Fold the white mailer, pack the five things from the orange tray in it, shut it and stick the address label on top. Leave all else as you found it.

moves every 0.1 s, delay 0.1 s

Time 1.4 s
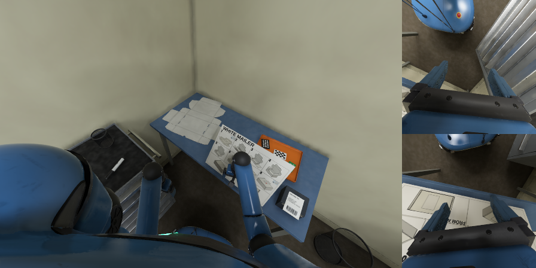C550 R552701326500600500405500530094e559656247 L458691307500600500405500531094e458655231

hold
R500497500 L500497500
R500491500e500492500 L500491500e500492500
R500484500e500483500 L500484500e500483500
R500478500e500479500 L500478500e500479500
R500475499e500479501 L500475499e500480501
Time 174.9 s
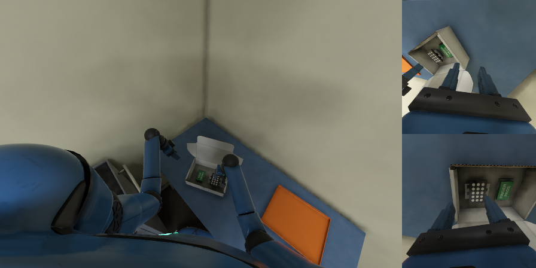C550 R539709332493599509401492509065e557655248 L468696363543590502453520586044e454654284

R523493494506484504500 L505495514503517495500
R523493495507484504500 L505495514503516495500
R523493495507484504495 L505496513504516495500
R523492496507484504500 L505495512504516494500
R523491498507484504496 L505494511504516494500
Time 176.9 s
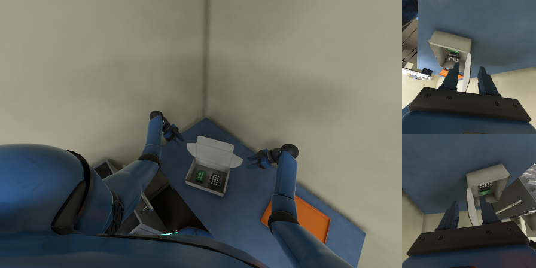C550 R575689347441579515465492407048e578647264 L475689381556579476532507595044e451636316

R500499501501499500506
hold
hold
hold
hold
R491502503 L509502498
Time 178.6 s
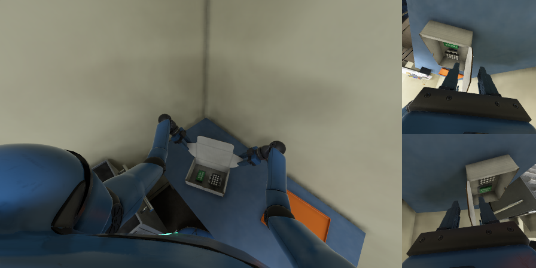C550 R564693352440578514468492406044e575646268 L487693378557578474533507594044e456638314

hold
R500500500500500500461 L500499499500500500471
hold
hold
hold
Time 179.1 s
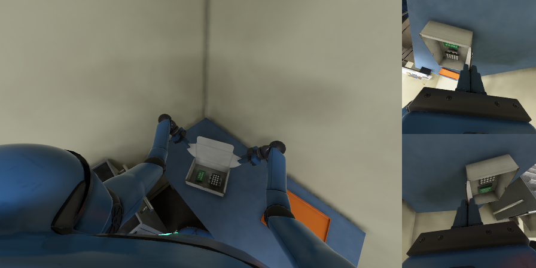C550 R564693353440578514468492406007e575646268 L487693378557578474533507594006e456639314

hold
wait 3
R499499496500508499500 L500499497500492501500
R497499493500516499500 L499499493501484501500
R496499491501518499500 L498499490502482501500
R496499491501518499500 L499499490501482501500
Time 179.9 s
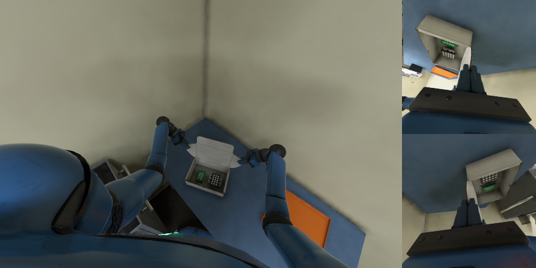C550 R563693350444579523454493412006e573649261 L486693376559579484517506598006e456643307

R495499493500518499500 L500499491501482501500
R495499494500518499500 L501500491501482500500
R494500495500518499500 L502501492501482500500
R493500495501518499500 L502500492501482501500
R492499495501518499500 L503500491501482501500
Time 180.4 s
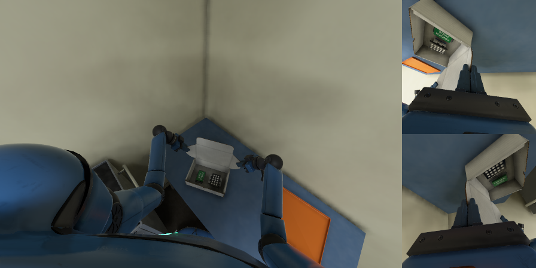C550 R561692347457580541426495433006e567656247 L486693372559580507482505598006e456652290

R491499495501518499500 L504500490501482500500
R491500495501518499500 L504500490502482500500
R492500495502517499500 L504500491502483500500
R492500495502517498500 L505500491502483499500
R491501495502518498500 L505501491503482499500
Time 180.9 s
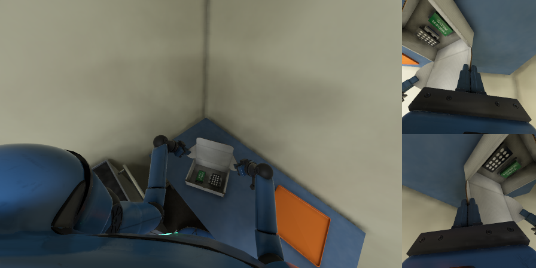C550 R558692344476580555407498462006e562658234 L487693367552580529450502587006e458657273

R491501495503518499500 L505501491504482499500
R491502496504518499500 L505501491503483499500
R491502497503517499500 L505502492503483499500
R491502497503517500500 L506502492503482499500
R491502498503518500500 L506502493503482498500
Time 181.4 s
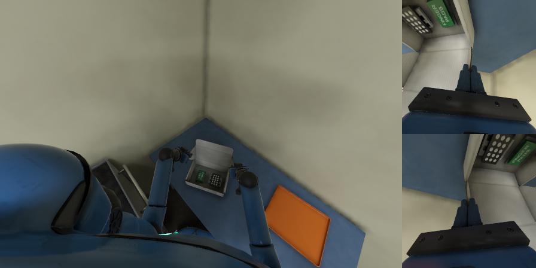C550 R553693342498577564400501496006e561659226 L489693363540577550424498564006e458659256

R491503498504517500500 L506502493503483498500
R491504497506516499500 L505504491505484497500
R490505495507516499500 L504505490507484496500
R490506495508515499500 L504506490508484495500
R491507496509515499500 L504507491508485495500
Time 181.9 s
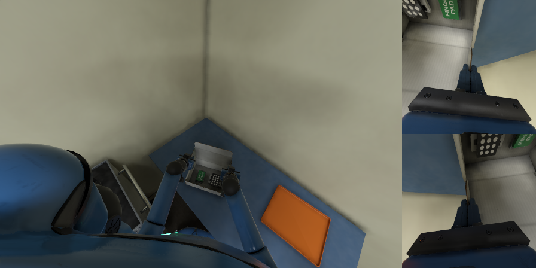C550 R548694339521569570404500528006e561659223 L492695358525569568407499536006e454658243

R492509495511513499500 L502508491509488494500
R493510494512509499500 L501509491511491494500
R495510494511505498500 L501509492510494495500
R496509495509503498500 L501508494508497496500
R497508496508502498500 L500508495508499497500
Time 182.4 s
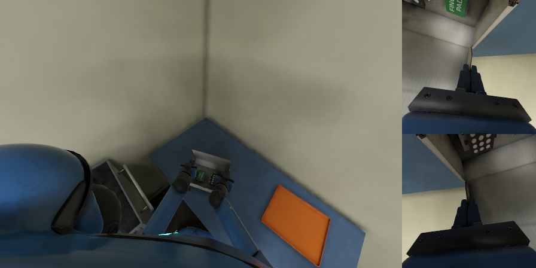C550 R545698336536551578411494545006e562659222 L493699353518552584402505518006e447655234

R498508496507501498500 L500507496508499497500
R499508497506500498500 L499507496506499497500
R499507497505500498500 L499507497505500498500
R500507498505500498500 L499506498505500499500
R500507498505500498500 L499506498505500499500
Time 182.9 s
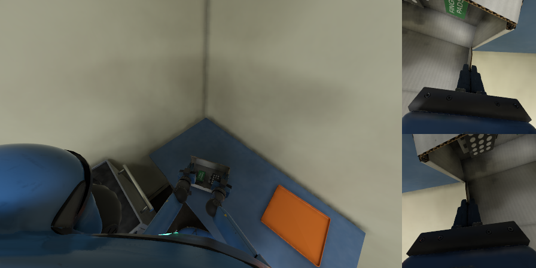C550 R543701334539539583411492545006e563659220 L492702351520539590402508518006e445654231

R500507498505500498500 L499505498505500499500
R499507498505500498500 L499505498505500498500
R500507498504499498500 L499505498506500498500
R500507498504499497500 L499506498506501499500
R500507498505499497500 L499506498505501499500
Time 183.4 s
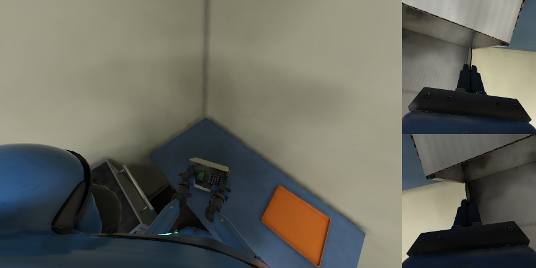C550 R543704332540528587411490544006e564659220 L492705349521528594402508520006e444654231

R500507499505499498500 L499506498505500499500
R500507499504500498500 L499506498506500499500
R500506499504500498500 L500505498505501498500
R500504499 L500503499
R500502500501500499500
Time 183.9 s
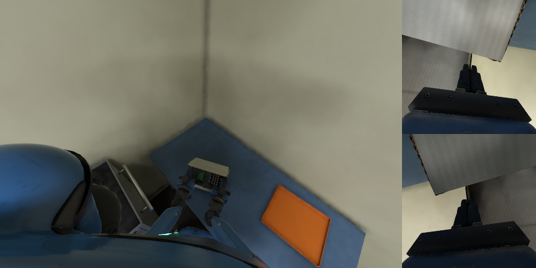C550 R543706330540518590410490542006e563659222 L491707348523518596403509522006e445655232

L500501500500500500500
L500500501
R500501501499500500500
hold
L500500501500500500520
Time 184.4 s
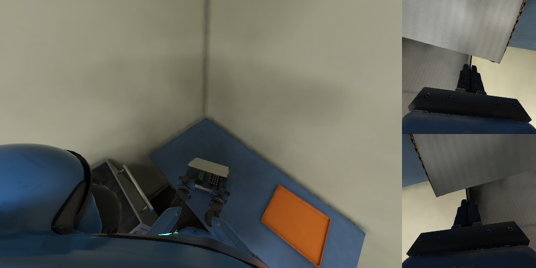C550 R543707331540517590410490542006e562659222 L491708348523518596403509522006e445655232

hold
hold
hold
hold
hold
L500500498
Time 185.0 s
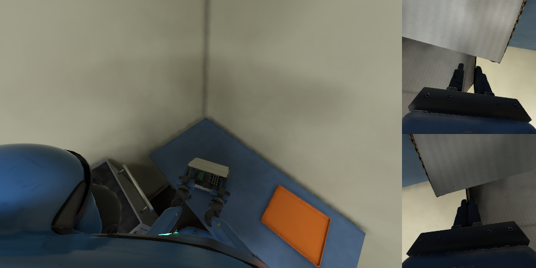C550 R543707331540517590410490542006e562659222 L491708348523518596403509522027e445655232

L499498492
L496496484
L493492475500499502500
L491489469499497504504
L491488476498496506500
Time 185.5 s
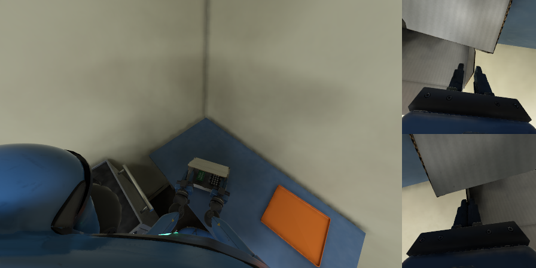C550 R543707331540517590410490542006e562659222 L489705339522519596402507521026e440652227

L493489486497495506500
L495490490497495506500
R500500500 L495489490497495507500
L493484487496493510500
L492481483494492513503
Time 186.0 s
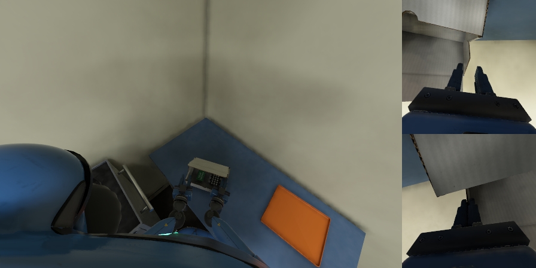C550 R543707330540518590410490542006e562659222 L485698331509526596401495511030e426648227

L495481485493497513500
L498481490493503512506
L502482496494508511500
L504483499494511511505
L506483499494513510500
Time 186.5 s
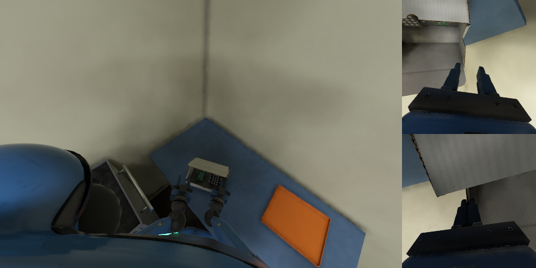C550 R543707330540518590410490542006e562659222 L484688325505540592405473517044e416644230

L506483499494513510503
L505485500495511508500
L503489500497508506500
L503491500497507505500
L503492500496507506508
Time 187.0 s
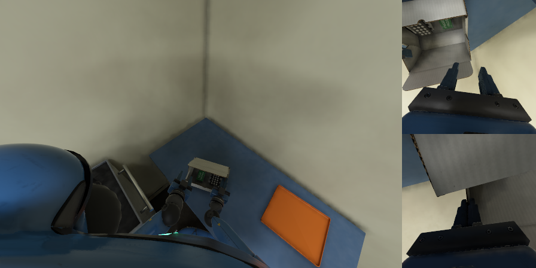C550 R543707331540518590410490542006e562659222 L486680324516550585416462538047e419641220

L504488500495509508500
L505485500494512509503
L508486502494514510500
L511489504495514511500
L513492507495513512500
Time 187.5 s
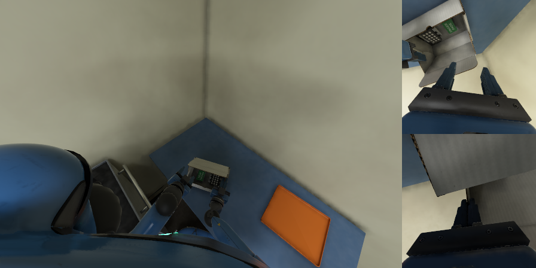C550 R543707331540518590410490542006e562659222 L489673325523562575433454558058e427643216

L515495509495513512500
L516497510496513511500
L516497510496513511500
L516497510495513512500
L516497511495513512500
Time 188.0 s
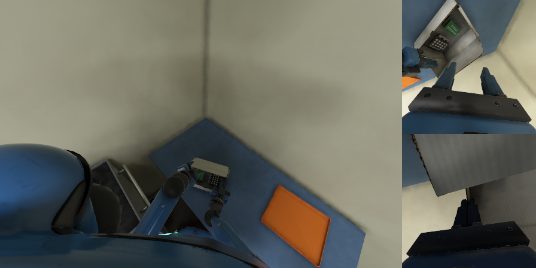C550 R543707330540518590410490542006e562659222 L498671329526573563461448576058e439652228

L516496511496513512500
L516496510496513511500
L515497509495513511500
L514499509495513512500
L512502509496513512500
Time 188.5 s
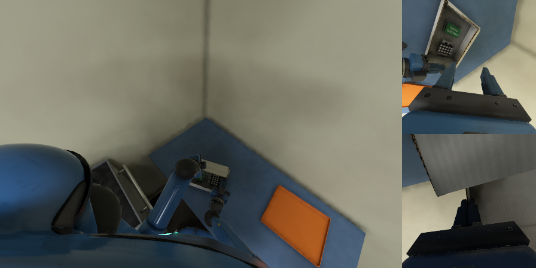C550 R543707330540518590410490542006e562659222 L507669335523584550494450586058e451658247

L510505508496513511500
L508506507495513511500
L507506507496512511500
L506505506497509508500
L505504504498506505500
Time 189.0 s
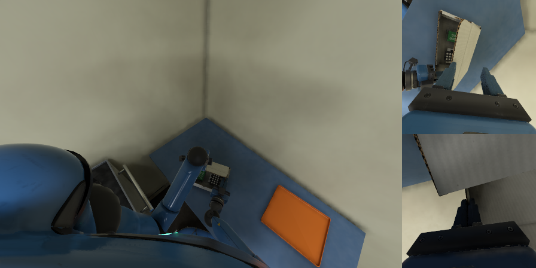C550 R543707331540518590410490542006e562659222 L511672339514591539526459588058e462659261

L503502502
hold
hold
L499500500500500500500
hold
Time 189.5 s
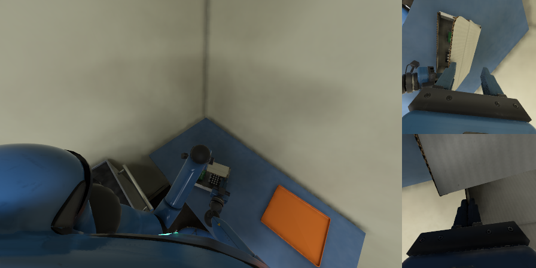C550 R543707330540518590410490542006e562659222 L512672340513592537530461587058e464658263

L499505498
L498513495499500500500
L497518492498500501500
L496520491497500501500
L497522493496500501500
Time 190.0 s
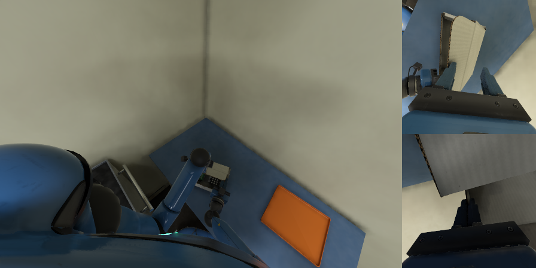C550 R543707330540518590410490542006e562659222 L511678338512593535531463588058e462659261

L498524496496500501500
L499524497496500501504
L499524497496500501500
L500523499497500501500
L501521504497500501500
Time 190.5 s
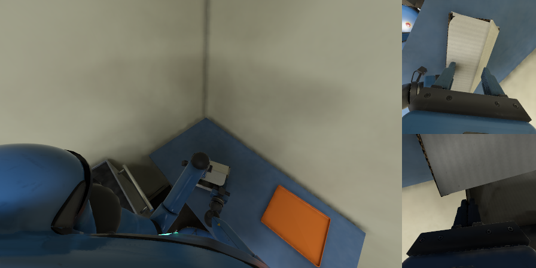C550 R543707330540518590410490542006e562659222 L511690335510596528531471590061e460659258

L502516506497500501500
L501509504
L499502499500500500497
L498497494501500500506
R500499500500500500514 L497492492502500500500
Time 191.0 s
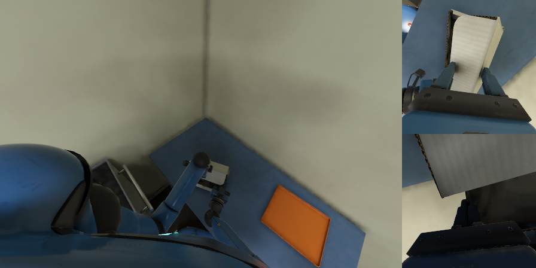C550 R543707330540518590410490542006e562659222 L511694337509596525532473591063e461659260

L498488494504500499500
L500490497
L501495499
L501499501501500500500
hold
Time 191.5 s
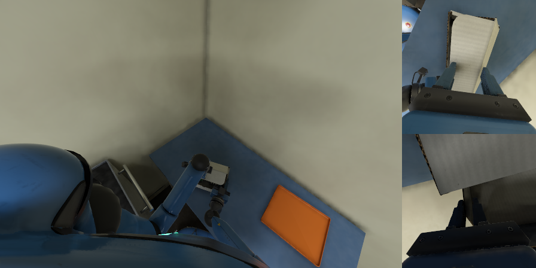C550 R543707331540518590410490542020e562659222 L511690335510595529531470590059e459659258

L500500501
hold
hold
hold
hold
R498499495500496500500
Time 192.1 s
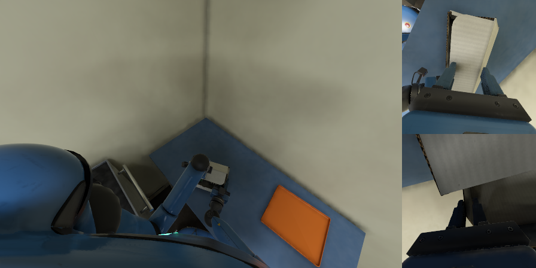C550 R543707331540518590410490542020e562659222 L511690335510595529531469590059e459659258

R497498489500491500500
R496497482500487500500
R495496478500484500503
R500496479497485498500
R508497483493489496496
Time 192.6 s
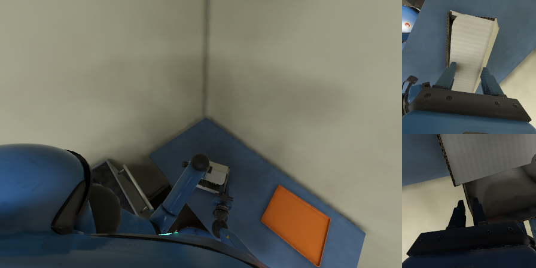C550 R541706322520519596403491522020e571658211 L511690335510595529531469590059e459659258

R516498488488493494500
R521499492486496493500
R518498495488498494500
R513499496491498495500
R511500496492498495500
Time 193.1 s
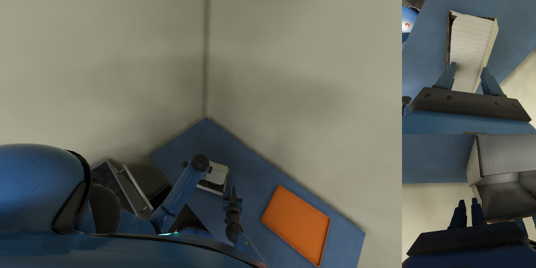C550 R549704317513538592401505512016e575654197 L511690335510595529531469590059e459659258

R511500497492499495500
R510500501492498496500
R507500504493496496497
R506500505494496496507
R505500505493496496500
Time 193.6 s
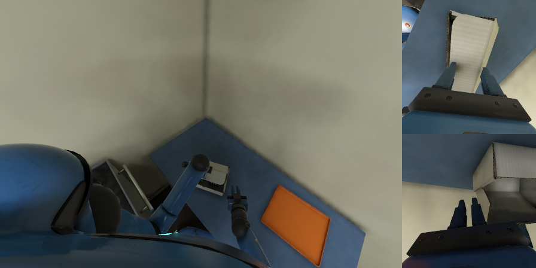C550 R555704317512549586401514505016e571653193 L511690335510595529531469590059e459659258

R504501506493495496500
R504501507493495497500
R504500507493495497500
R503500508493494496500
R505501511491493494500
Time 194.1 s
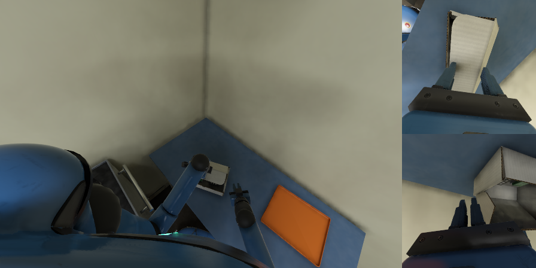C550 R557705320507560580402520493013e566654195 L511690335510595529531469590059e459659258

R507501514488491493497
R507501515487490493506
R508501515486489493500
R508501515486489493500
R508501515487490493504
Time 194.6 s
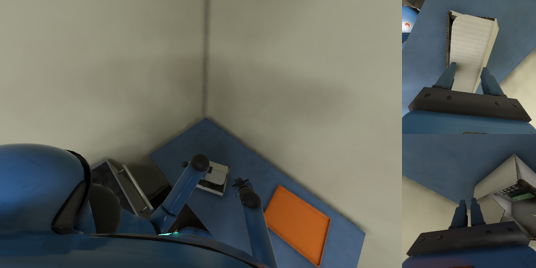C550 R561705328502576565409528470010e562658208 L511690335510595529531469590059e459659258

R508501515487490493500
R508501515486490493500
R507501515486490493500
R507501516487490493500
R503501518489489496500
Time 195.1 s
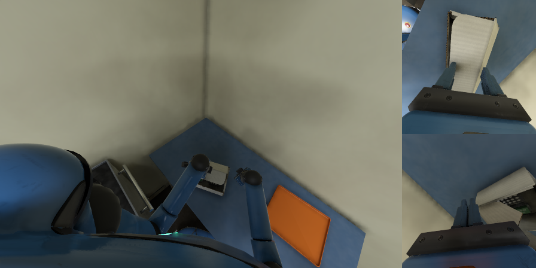C550 R565706337502590543421529445007e561659229 L511690335510595529531469590059e459659258

R498502521490487501503
R494503523491485504503
R493503524492485505503
R493504524492485506503
R492504525492485506496
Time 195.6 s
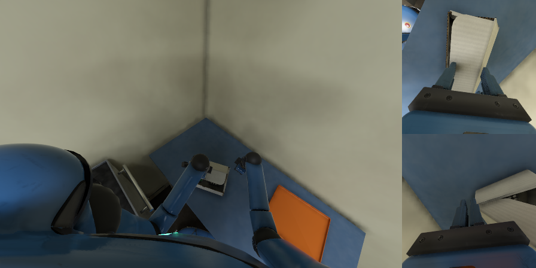C550 R563708349489596526439514422010e563655251 L511690335510595529531469590059e459659258

R492504524492486506500
R491505523493486505500
R482509519495490504500
R470513514497495502500
R462517510499498501500
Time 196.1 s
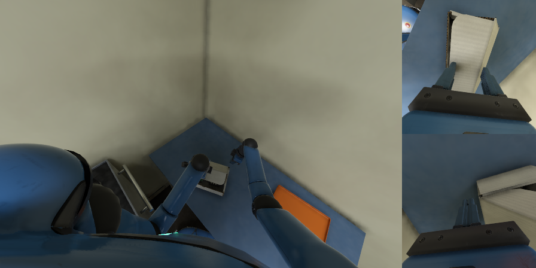C550 R555712361476597509459498409003e565643275 L510690335510595529531469590059e459659257

R460518508
R465516505501500500500
R472513502
R482509500
R490505499
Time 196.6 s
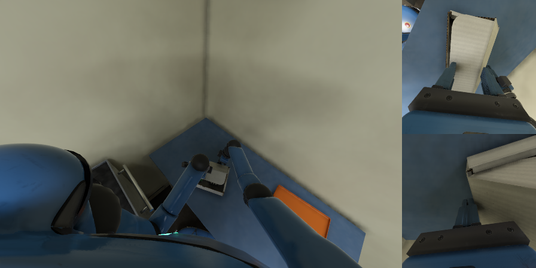C550 R536721364475597508460498408002e557636284 L511690335510595529531469590059e459659257

R495503498
hold
hold
L500507499499500500500
L499514498497500500504
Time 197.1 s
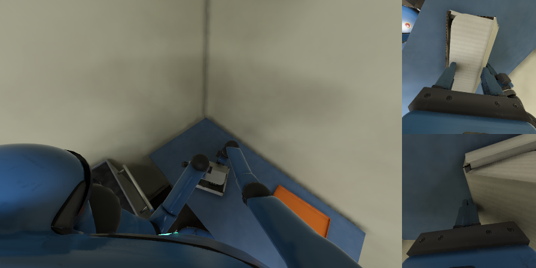C550 R535722364475597509460498408002e555635285 L511690335510595529531470590059e459659257

L500517500497500501500
L501517502498500501500
L502515504500500500497
L502514505502500499500
L502514505503500499500
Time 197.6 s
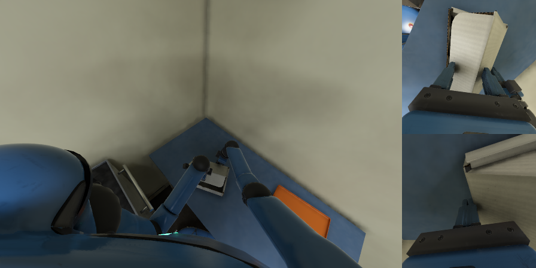C550 R535722364475597509460498408002e556635285 L511699335509596525532473591063e459659258

L502514505503499499500
L502515505503499499497
L501515504504500498500
L500515501505500498500
L499514499506500498500
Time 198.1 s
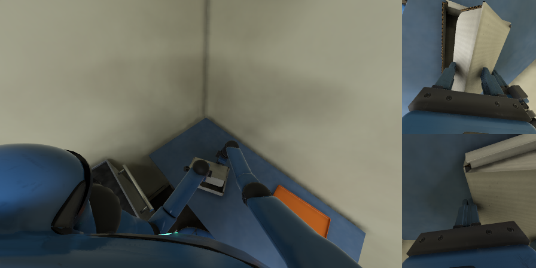C550 R535722364475597509460498408002e555635285 L511706337511595531531467589059e458659256

L498514496
L497513494501500500510
L497508493494500502500
L496504491487500504521
L496502490485500505500
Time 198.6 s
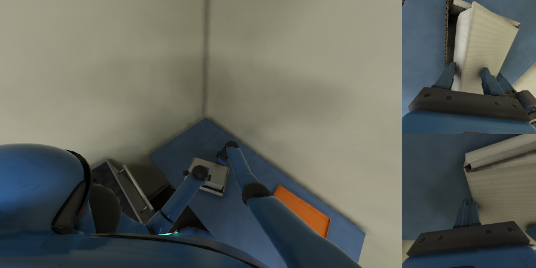C550 R535722364475597509460498408002e556635285 L511712335510595530531469590060e456659253

L497503490486500505522
L498507492491499503500
L498512493
L498513495498500501500
L498512497
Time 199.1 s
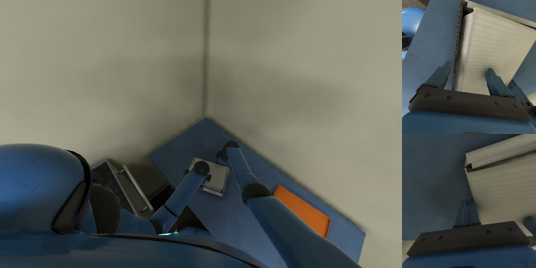C550 R534722364475597509460498408003e555635284 L509715330505599514532485594082e459659257

L499511498
L499511498
hold
hold
hold
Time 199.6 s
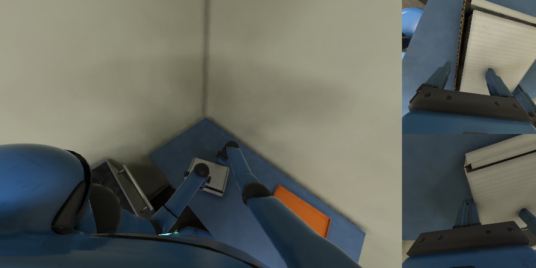C550 R535722364475597509460498408003e556635284 L509720330504599514532486594082e459659257

R501491501 L499492500
R502480501 L497482501
R504472497 L491475507
R507469490 L483473513
R511474476 L475478520
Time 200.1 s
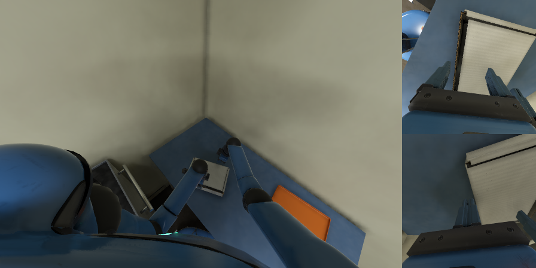C550 R536712363475596509460498408003e556639280 L506711332504599513532486594082e459659257

R514482465 L470486525
R512489467 L473490523
R508493476 L480493516
R504496488 L490496509
R501499496 L497499503
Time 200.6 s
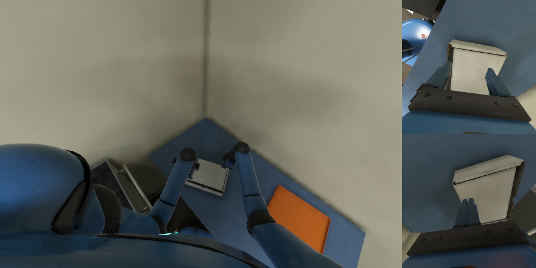C550 R542704349475596509460498409003e559650264 L493705343505599513532486594082e460659262

hold
hold
B500500499
B496496493
B489490481
B481484468
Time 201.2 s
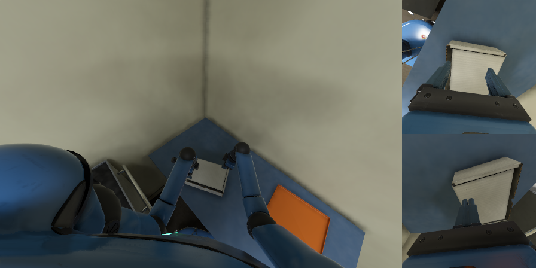C550 R542704348475597508460498409003e560650262 L493705342504599513532486594082e461659261

R503498496 B474479456
B468475447
B464472439
B461470435
B460469433
